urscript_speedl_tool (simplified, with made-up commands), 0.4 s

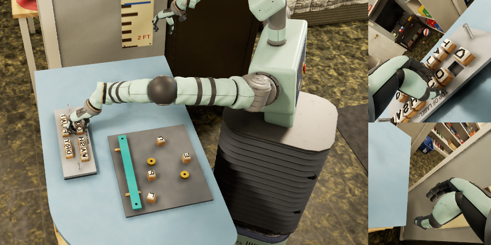R -1 1145 1629, 0 100 -1, -95 0 31, 47, tips 12 10 104, 17 70 105, 4 69 105. L -288 1273 1158, -1 100 -1, 97 1 26, 21, tips 13 -23 105, 18 -56 105, 4 -56 105. Base. Camera 1308, 5 72 69, 100 -8 0

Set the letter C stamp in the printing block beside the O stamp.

right: speedl(in_tool([0.000, 0.000, 0.000, 0.00, 0.00, 0.00]), a=5)
right: rq_move(106)
right: set_thumb([0.000, 0.000, 0.000])
right: set_index([0.000, 0.000, 0.000])
right: set_middle([0.000, 0.000, 0.000])
left: speedl(in_tool([0.001, -0.002, 0.000, 0.00, 0.00, 0.00]), a=5)
left: rq_move(177)
left: set_thumb([-0.002, 0.053, 0.014])
left: set_index([0.001, -0.038, 0.010])
left: set_middle([0.000, -0.024, 0.006])
set_base([0.000, 0.000, 0.000])
